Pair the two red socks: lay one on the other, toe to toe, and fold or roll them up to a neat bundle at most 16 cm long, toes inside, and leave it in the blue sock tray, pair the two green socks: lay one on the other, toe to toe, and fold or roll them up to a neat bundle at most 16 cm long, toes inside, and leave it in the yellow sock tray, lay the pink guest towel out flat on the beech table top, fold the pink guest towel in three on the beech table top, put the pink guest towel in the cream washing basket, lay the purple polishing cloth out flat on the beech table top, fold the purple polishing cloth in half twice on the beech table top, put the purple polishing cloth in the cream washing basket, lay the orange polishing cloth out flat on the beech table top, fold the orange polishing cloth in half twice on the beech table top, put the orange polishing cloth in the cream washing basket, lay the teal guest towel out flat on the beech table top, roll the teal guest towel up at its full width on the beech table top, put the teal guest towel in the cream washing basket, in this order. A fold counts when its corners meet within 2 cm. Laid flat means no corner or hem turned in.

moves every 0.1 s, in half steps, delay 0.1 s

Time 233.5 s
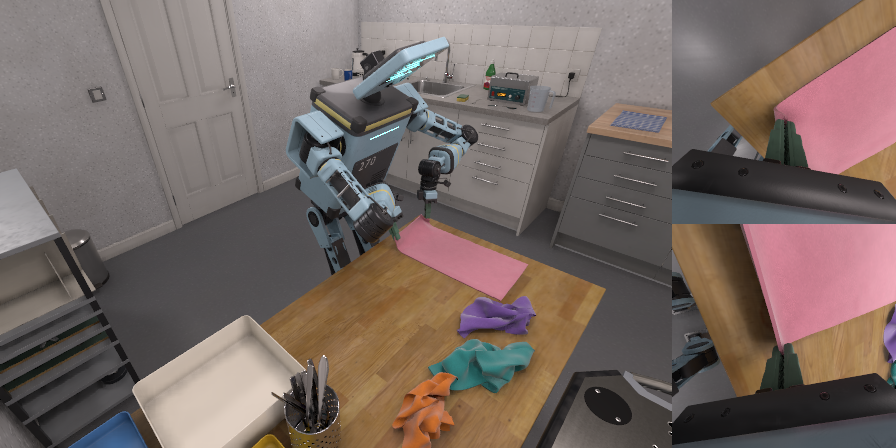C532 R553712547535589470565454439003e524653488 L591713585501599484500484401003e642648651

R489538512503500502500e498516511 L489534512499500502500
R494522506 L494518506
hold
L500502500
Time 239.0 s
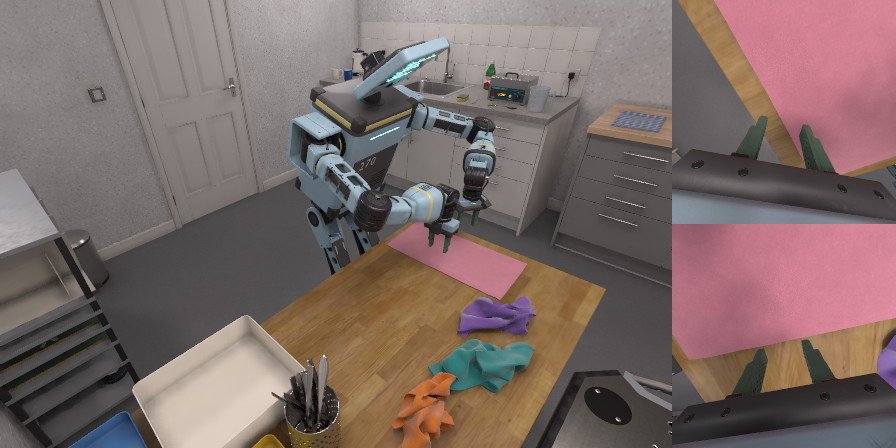C532 R588702516500600500570500429049e523635477 L625704553500600501400500493046e649631623

R547506463500500500503 L540506459500536500500
R544506463 L540502459498536499500
R542504464498500499496 L536502461498538499504
R541504466e525492517 L535504463500538500500e493492468
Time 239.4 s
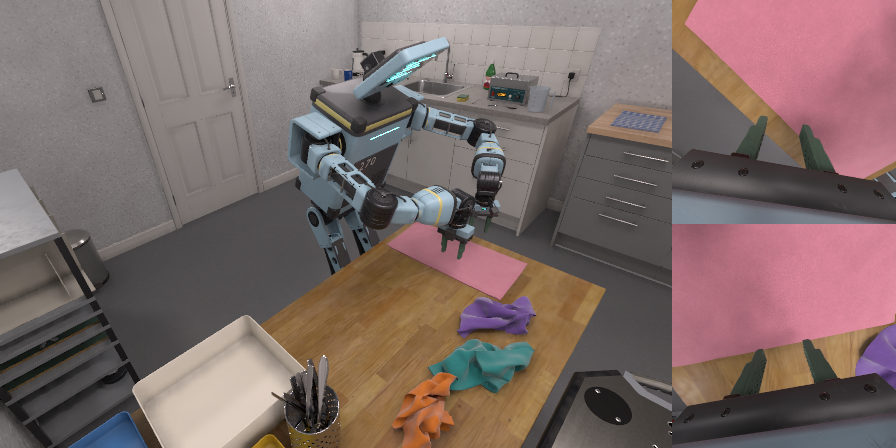C532 R598703508500600500571501429052e528635481 L634704544500600501402500520046e648631617

R539504469 L533504466500538500500
R536504470 L532502468500536500497
R531504474 L531500470500536500500
R528502475 L528500472498538499500
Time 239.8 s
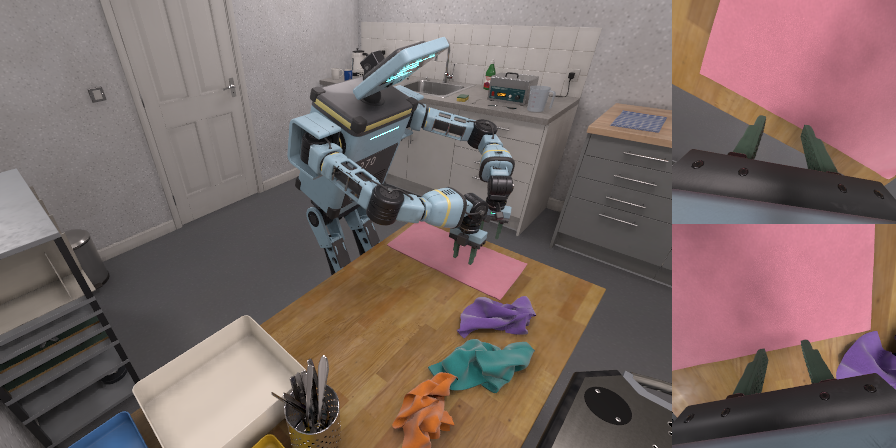C532 R606704501500600500571500429047e533634485 L642705536500600501411499546050e647630610

R524502479 L524500475498538499500
R521502484500500500504 L520502481500534500500
R512500491 L511500488500520500500
R505500496498500499497
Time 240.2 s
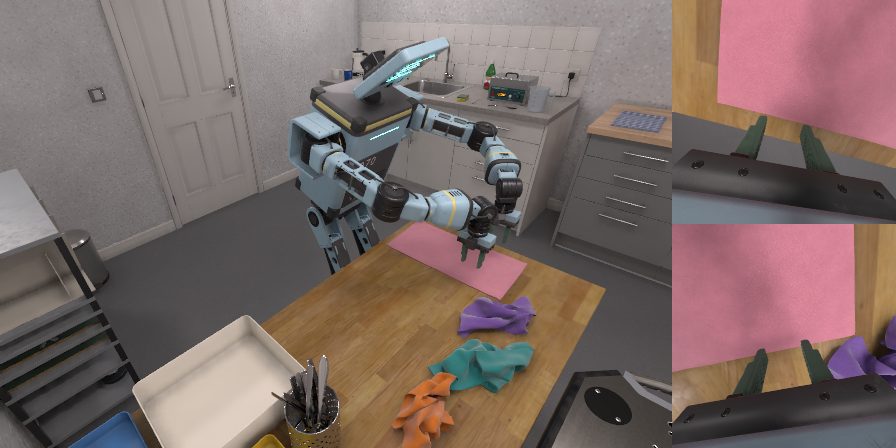C532 R612705497500600500571500429051e537634489 L647705531500600500427500568047e645630605

L500500500499502497504
hold
L500500500500500500500
L502500501500498500497
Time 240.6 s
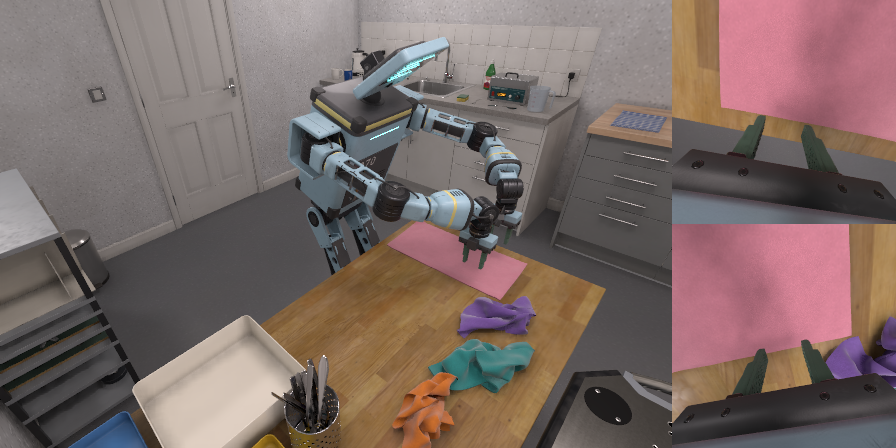C532 R612705496500600499571499429048e537634489 L647705530501600500429500571051e645630605

hold
L500502500500500500500
hold
hold
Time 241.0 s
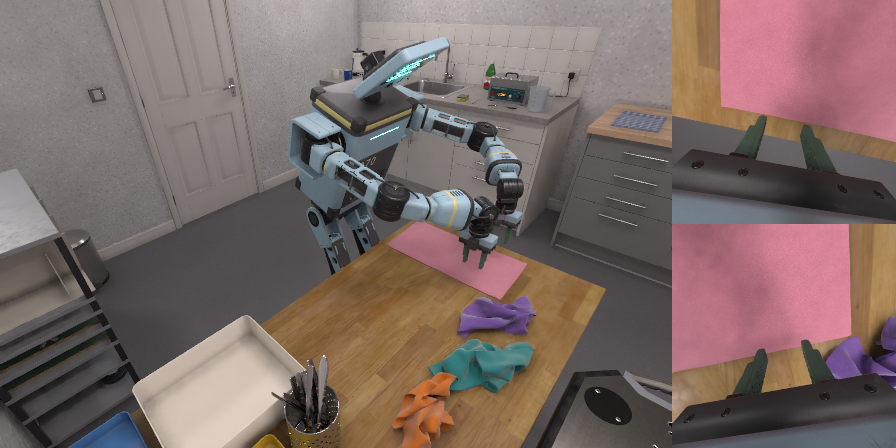C532 R612705496500600499571499429048e537634489 L648705531501600500429500570048e645630605

hold
hold
R500502500
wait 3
R501498498 L500498500
L500496500
